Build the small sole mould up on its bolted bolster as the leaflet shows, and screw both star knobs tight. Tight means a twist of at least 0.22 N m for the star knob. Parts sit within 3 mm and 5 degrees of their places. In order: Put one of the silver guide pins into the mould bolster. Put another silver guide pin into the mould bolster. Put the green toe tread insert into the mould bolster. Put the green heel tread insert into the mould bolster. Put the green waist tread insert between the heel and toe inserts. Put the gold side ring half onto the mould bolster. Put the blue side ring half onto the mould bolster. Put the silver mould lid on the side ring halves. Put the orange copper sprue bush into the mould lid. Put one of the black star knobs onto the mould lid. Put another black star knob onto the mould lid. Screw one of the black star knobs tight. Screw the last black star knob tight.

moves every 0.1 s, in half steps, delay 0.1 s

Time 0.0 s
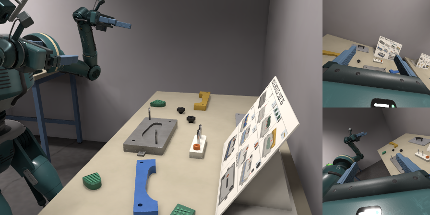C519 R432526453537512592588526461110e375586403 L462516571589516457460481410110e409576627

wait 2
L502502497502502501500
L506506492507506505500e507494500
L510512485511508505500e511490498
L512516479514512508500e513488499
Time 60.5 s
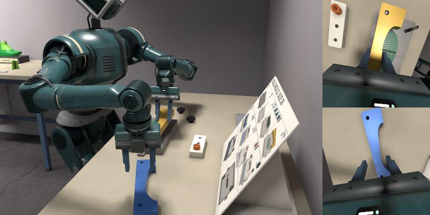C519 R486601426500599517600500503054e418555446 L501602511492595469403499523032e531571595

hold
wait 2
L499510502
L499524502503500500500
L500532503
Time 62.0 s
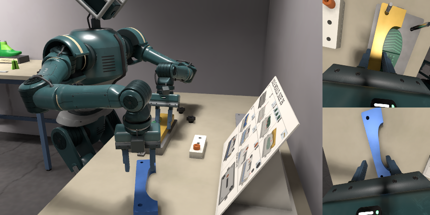C519 R486601426500599517600500503054e418555446 L502609511493595471403499523040e530573595

hold
R499512502 L494490501
R499534504498498499500 L494466501
R498550506 L506446502e505482496
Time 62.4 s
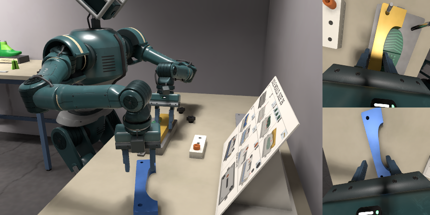C519 R486603426500599517600500503054e417556446 L501607511492596472403499523040e530572595

R498550506 L524440507497498500500
R499546504 L552452517493498503500
R500542503 L580474524491500503500
R502530501501500498460 L597492529491500503500
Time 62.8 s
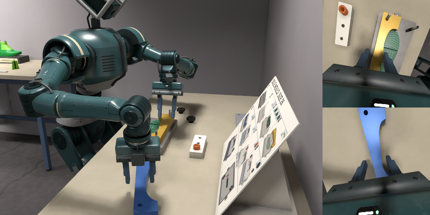C519 R486613427500599516600499504054e416559446 L509596513492595468403499523040e534569600

R500516500500500500460 L601498529489498502500
R500504500500500500460 L600498531489498502500
R500500500500500500460 L600496531489500502500
R500498500500500500463 L600496531489500502500
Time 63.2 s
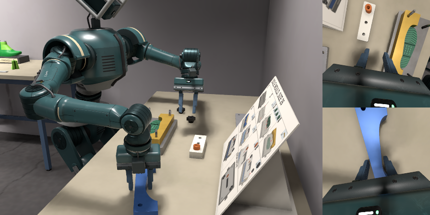C519 R486616427500599517600499504032e416560447 L530596519490592461402499522040e537569613

L600498531489498502500
L600498531487498501500
L600496531487500501500
L600496531489500502500
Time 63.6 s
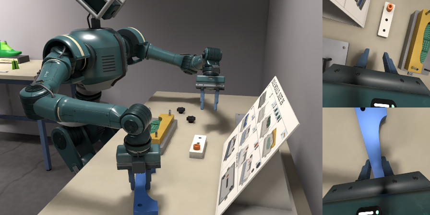C519 R486616427500599517600499504030e416560447 L552595525489588453402500522040e538568620

L599496530489498502500
L600496531489498502500
L600496531489498502500
L599496530489500502500
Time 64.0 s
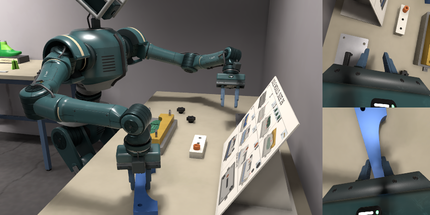C519 R486616427500599517600499504030e416560447 L570594531488584447402499521040e538567621

L597498529488500499500
L582510526490498500500
L553534518
L526538508498500499500
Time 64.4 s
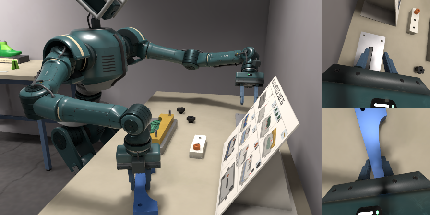C519 R486616427500599517600499504030e416560447 L590594536487579440402499521040e539561615

L509522501
hold
hold
hold
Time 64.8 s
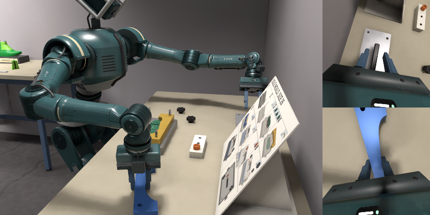C519 R486616427500599517600499504030e416560447 L594600537487578439402500521040e538561612

hold
hold
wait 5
R500460503
R499424512
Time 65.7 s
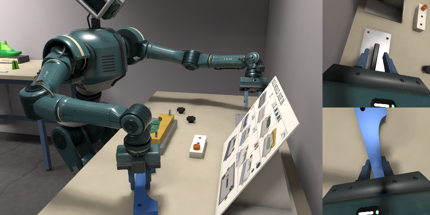C519 R486616427500599517600499504030e416560447 L594600537487579439402500521040e538562612

R501406537500504497500
R496410565501508498500
R495422584501508498500
R495428591501510498500
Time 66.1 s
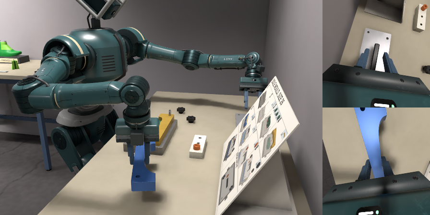C519 R485598437501599516600499500030e413555446 L594600537487579439402500521040e538562612

R492436595502510501500
R493436597503510500500
R493444600503510500500
R494452603501510498500
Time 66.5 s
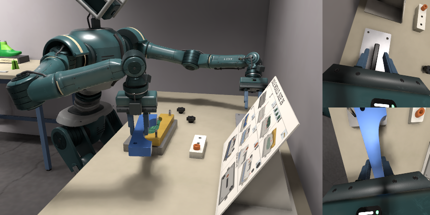C519 R484585459502599516600499491030e411552445 L594600537487579439402500521040e538562612

R494462606501510498500
R492474609503510500500
R493486612503510500500
R494496613501510498500
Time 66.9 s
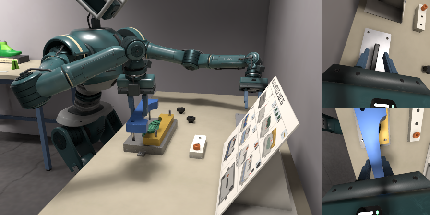C519 R483580482504599515599499483030e415552445 L594600537487579439402500521040e538562612

R493508612501510498500e547504506
R491518611503510500500e552504509
R492522609503508500500e561510514
R494524603503508500500e566514517
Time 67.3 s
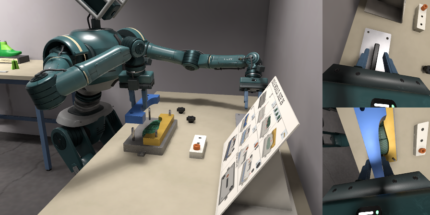C519 R481583501505599515597498477030e423553446 L594599537487579439402500521040e538562612

R494536579502506501500e553520518
R497540549e529522511
R498526523503502500500
hold
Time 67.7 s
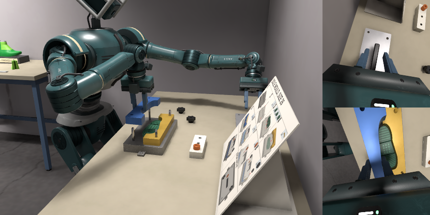C519 R481592516505599515596499473030e434556449 L594600537487579439402500521040e538561612

R502496501
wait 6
R499496502
hold
hold
R500496500
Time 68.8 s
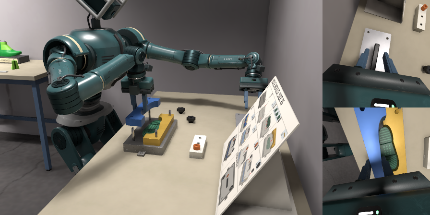C519 R481592516505599515596499473030e434557450 L594600537487579439402500521040e538562612

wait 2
R500502500500498497500
R501508498
R500512500
R500514500
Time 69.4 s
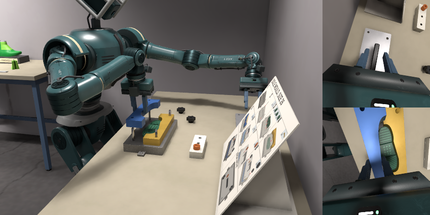C519 R481595516506599515596498474030e434558450 L594600537487579439402500521040e538562612

R500514500
R500512500
R500506500
hold
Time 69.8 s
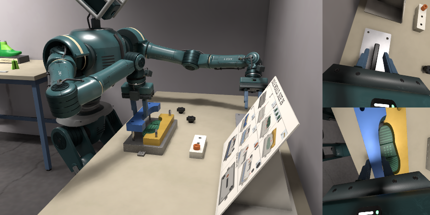C519 R481598516506599515596498474030e433560450 L594600537487579439402500521040e538562612

hold
hold
R498502499
R498510499
R498516499
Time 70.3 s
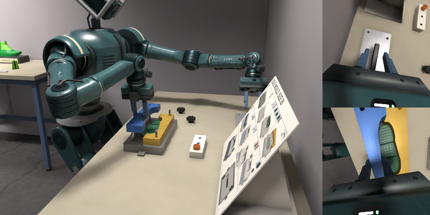C519 R481599516506599515596498474030e432561450 L594600537487578439402500521040e538562612

R500514500
hold
hold
R500496500
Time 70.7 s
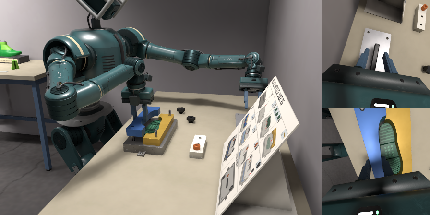C519 R481602516506599515596498474030e432562450 L594600537487578439402500521040e538562612

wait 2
R499510502
R499524502
R499530502
R500526500
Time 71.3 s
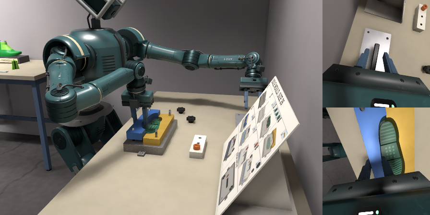C519 R481607516506599515596498474030e431564450 L594600537487579439402500521040e538562612

R500514500
hold
R500500500
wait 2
R500504500500498500510
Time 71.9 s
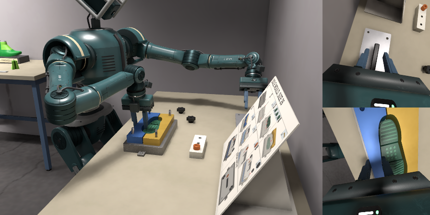C519 R481609516507599515596497474030e430565450 L594600537487578439402500521040e538562612

R500504500500498500508
hold
hold
R504490498 L502510501
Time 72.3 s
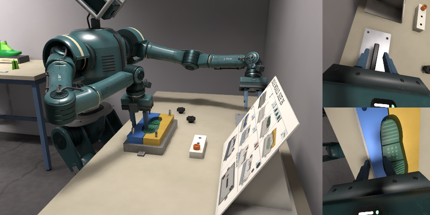C519 R480609516506599515597498475037e430565450 L594600537487578439402500521040e538562612

R504466498 L500526503499500502500
R510444492500508500500 L499538502
R519436479501518498500 L499538502
R533446460503534495503 L500534500
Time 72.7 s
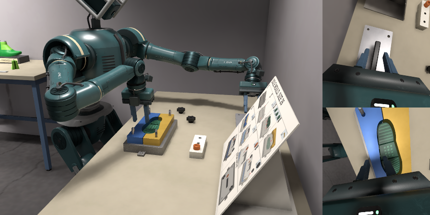C519 R482601515507599515596497471038e431562450 L594605538487578439402499521040e538564611

R548466438506550492500 L500534497
R559480426507562490500 L498528499500500500460
R563486424505564489500 L500514500
R563486424505564489505e482486495
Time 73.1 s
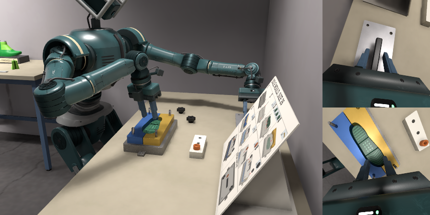C519 R494593500521597513574493433041e425558447 L594612538487578439402499521030e537566610

R562484421505564489500
R561484420505566489500
R561486420505564489500
R562484421505564489500
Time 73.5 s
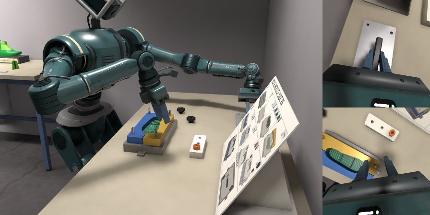C519 R505590485531595506539493408043e423556447 L594612538487578439402499521018e537566610

R559484422505564489500
R561484420505566489504
R559486419505564489500
R555486424504562491500
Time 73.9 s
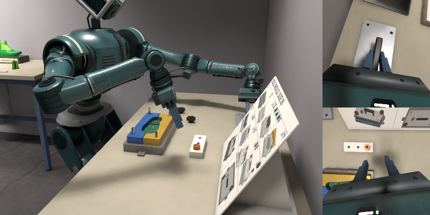C519 R517587468539592494493496400047e427556447 L594612538487578439402500521018e537566610

R551486431502558490500
R538490449501542491500
R517496475501520496500
hold
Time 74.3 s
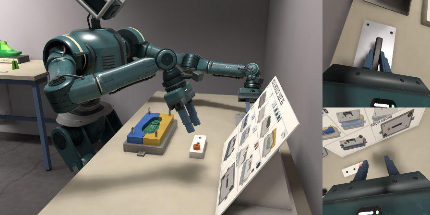C519 R526584455540590482458500409047e433556449 L594612538487578439402500521018e537566610

hold
R500500500
L499480502
R500500500 L494446501
L478420497
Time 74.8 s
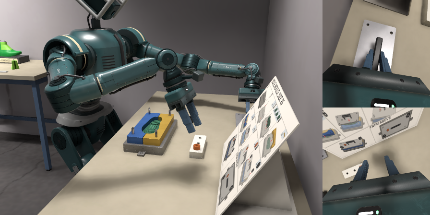C519 R526584455540590481458500409047e434556449 L594611538487578439402499520018e537566611

L449418496
L424440501
L407452501e491530569
L399458498e489526558
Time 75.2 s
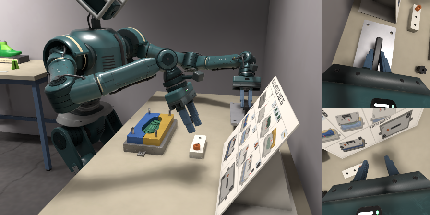C519 R526584455540590481458500409047e434556449 L582596538487579440402500520018e538568626

L394458494497504500500
L396460491
L395464486
L397468477
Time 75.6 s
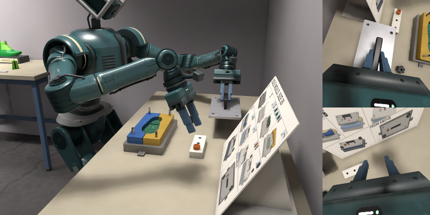C519 R526584455540590481458500409047e434556449 L560589537486578439402499521018e536571634

L396472467
L399474459499504502500
L402478451
L405484444
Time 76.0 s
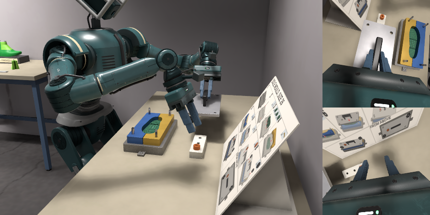C519 R526584455540590481458500409047e434556449 L538584530485578440403499523018e536571630

L409488439498502499500
L411488435
L414492435
L420498439499502502500
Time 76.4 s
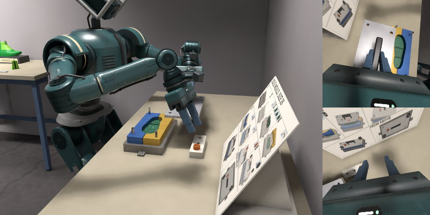C519 R526584455540590481458500409047e434556449 L519583517485578440403499523018e536572615

L442516457
L466526476
L485520490500502500500
hold
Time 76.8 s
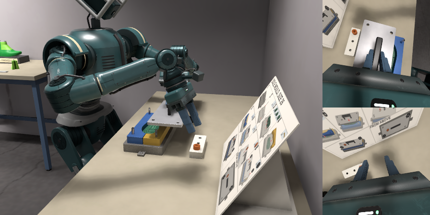C519 R526584455540590481458500409047e434556449 L508587510484578440403499524018e534574609

hold
hold
hold
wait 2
L477496508
